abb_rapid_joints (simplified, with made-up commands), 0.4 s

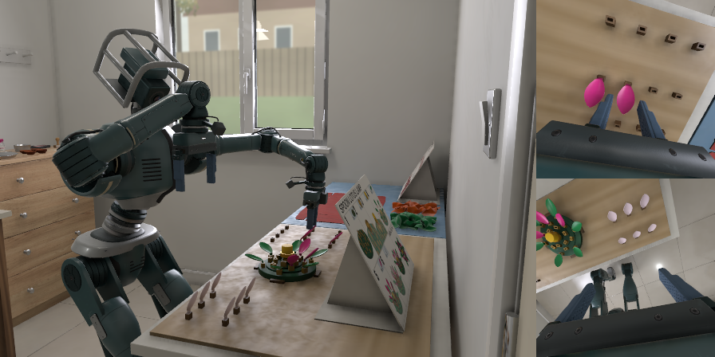R joints 99 44 -66 112 -71 115 -106, 377 -178 295, 0 0 -100, 0 -100 0, 110. L joints 96 65 -106 97 -86 82 -139, 445 363 69, -7 -1 -100, -17 99 0, 43. Torso joints 330. Base. Camera 1065 -1068 496, -48 86 -17, 88 48 0
T_ROB_R: MoveAbsJ [98.9,43.7,-65.8,111.7,-71.3,115.2,-106.4], v10, fine, tool0;
T_ROB_R: g_MoveTo 110.0;
T_ROB_L: MoveAbsJ [95.5,65.1,-105.8,97.0,-86.4,82.2,-139.3], v10, fine, tool0;
T_ROB_L: g_MoveTo 42.8;
Set_torso [329.7];
Set_base [0.0,0.0,0.0];

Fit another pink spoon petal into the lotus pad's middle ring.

T_ROB_L: MoveAbsJ [95.2,64.6,-108.5,96.7,-86.7,79.3,-139.3], v50, fine, tool0;
Set_base [-0.1,0.0,0.0];
